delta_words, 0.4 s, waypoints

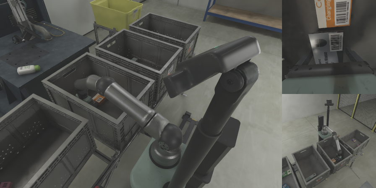R -372 1007 822, 0 100 0, 86 0 -52, 110. Base. Camera 1047, 2 72 69, 100 -3 0

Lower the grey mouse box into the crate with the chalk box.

R left 1 down 13 away 1 tipaway 0 B500500500
